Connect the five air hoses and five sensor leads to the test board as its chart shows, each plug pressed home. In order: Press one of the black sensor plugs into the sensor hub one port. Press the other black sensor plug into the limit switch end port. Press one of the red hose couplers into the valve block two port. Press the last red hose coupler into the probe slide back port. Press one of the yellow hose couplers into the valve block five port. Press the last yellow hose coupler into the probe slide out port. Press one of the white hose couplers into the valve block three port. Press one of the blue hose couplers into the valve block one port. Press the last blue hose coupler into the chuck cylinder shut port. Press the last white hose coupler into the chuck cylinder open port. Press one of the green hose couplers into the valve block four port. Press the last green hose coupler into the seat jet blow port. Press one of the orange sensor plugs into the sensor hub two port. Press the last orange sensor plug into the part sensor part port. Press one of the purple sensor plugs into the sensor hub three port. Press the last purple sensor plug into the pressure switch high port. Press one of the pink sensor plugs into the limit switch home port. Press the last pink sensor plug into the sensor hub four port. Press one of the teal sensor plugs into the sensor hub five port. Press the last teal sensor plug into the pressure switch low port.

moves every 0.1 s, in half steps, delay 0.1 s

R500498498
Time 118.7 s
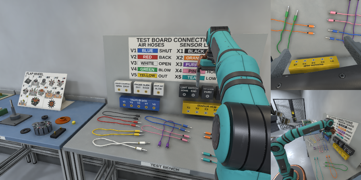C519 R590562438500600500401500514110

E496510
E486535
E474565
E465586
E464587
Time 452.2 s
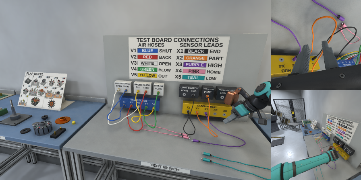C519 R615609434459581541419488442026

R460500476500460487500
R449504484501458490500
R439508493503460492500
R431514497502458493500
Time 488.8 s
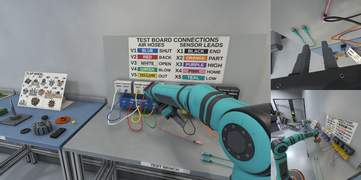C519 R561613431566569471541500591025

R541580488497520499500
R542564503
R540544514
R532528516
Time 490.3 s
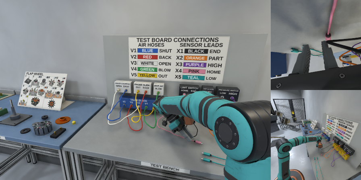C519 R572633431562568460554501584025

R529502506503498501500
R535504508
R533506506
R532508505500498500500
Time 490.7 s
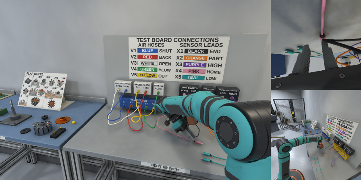C519 R576634432562568461553500585025

R531512501
R524514498
R517516497
R510516497
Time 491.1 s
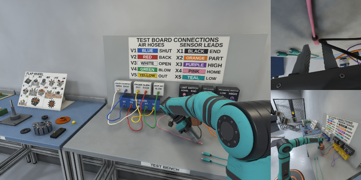C519 R581636433562568461552500585025

R507514496
hold
hold
R501498497
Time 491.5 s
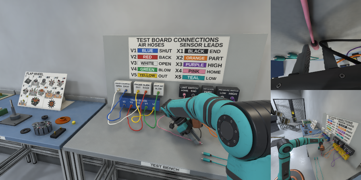C519 R583639432562568462552500585025

R501498497500500500476
hold
hold
hold
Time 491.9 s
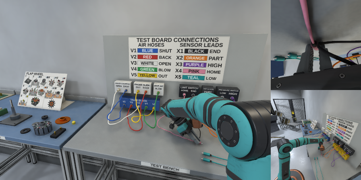C519 R583639432562568462552500585013

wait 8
R491490489
R478482478500498500500
R460468465500494500500
R445458462500490500500
R436438471500482500500
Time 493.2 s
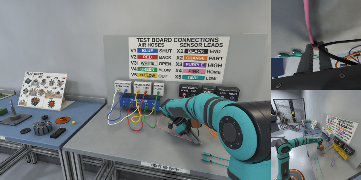C519 R579637429563568462551500586013

R435422484500476500500
R448408503500474500500
R462400518500474500500
R477396530500474500500
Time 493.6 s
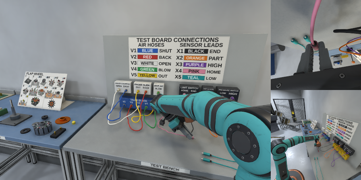C519 R567622427568568472538500593013

R487394536500472500500
R498394542500468500500
R508396550502462500500
R524402561502460500500
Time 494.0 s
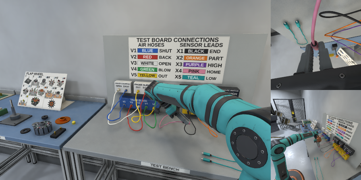C519 R565606432571568483523501597013

R539410567502458500500
R553420573500458500500
R560428574500458498500
R560440572502458498500
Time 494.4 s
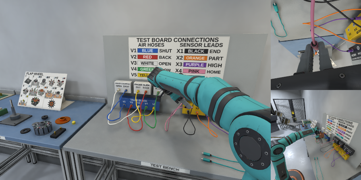C519 R570589444573568501498501600013

R562450568502458498500
R561466556504456501500
R565480544504456501500
R567490533504456501500
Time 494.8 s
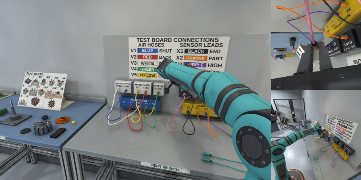C519 R580580457571568519473501596013

R570496529504456502500
R573500524505456503500
R574502519505458503500
R575504516505458503500
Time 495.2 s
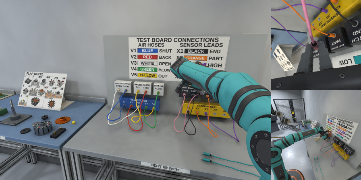C519 R594579463561568540446499584013

R578508516505458504500
R579514513506456505500
R581516507506458506500
R575516500507462505500
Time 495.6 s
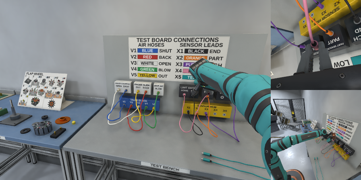C519 R608581466546569556426495567013

R566512497505468504500
R552510494505476504500
R539508495504482502500
hold
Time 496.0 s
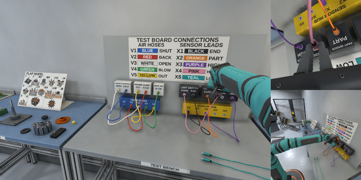C519 R618584466534568565415492552013

R510500497
hold
hold
hold
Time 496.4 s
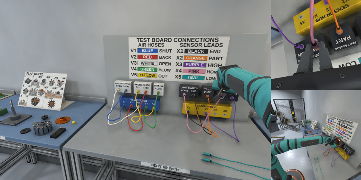C519 R621584466531568567413491549013

hold
hold
hold
R497498499
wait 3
R501508497501496502500
R504518498501492502500
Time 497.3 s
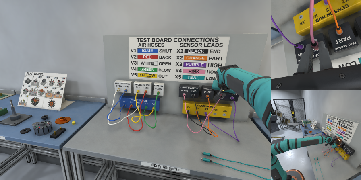C519 R621585466531568567413491549013

R506536499502488504500
R504546500502484504500
R505560502503482505500
R508566503502482506500
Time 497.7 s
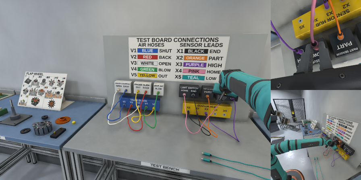C519 R622591466524568570410489542013

R509570505502484506500
R504570505501484504500
R504572505501488502500
R507572508500490500500
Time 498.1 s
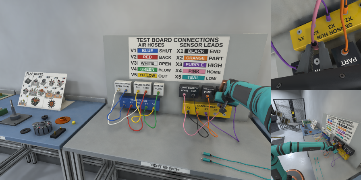C519 R623605468515567572406486532013

R508574512500492500500
R507570517500494500500
R506566523500496500500
R507558529
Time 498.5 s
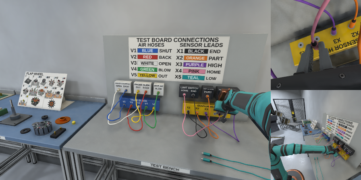C519 R624616470512567573405486528013

R508544535500498500500
R508524535
R506508527
R503500522
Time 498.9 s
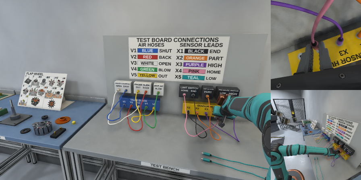C519 R626625476511568573405486527013

R502498516
R501498514
R503498512
R502496510
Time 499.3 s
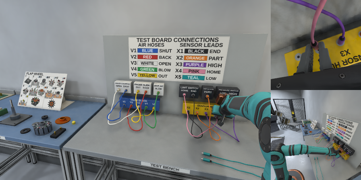C519 R627626480511568573405486527013

R502496508
R499496506
hold
R498498500
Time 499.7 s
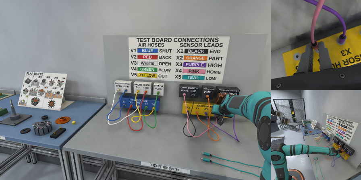C519 R627626481511567573405486527013

hold
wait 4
R500496500
R501496504500498500500
R499496506
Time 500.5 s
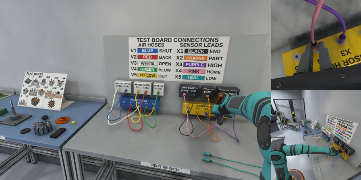C519 R627626482511567573405486527013

R499498506
R499496504
R501496504
R501496506
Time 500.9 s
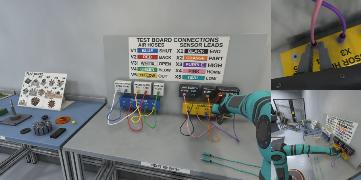C519 R627626483510568573404486526013

R501498506
R502498508
R501496506
R502496508
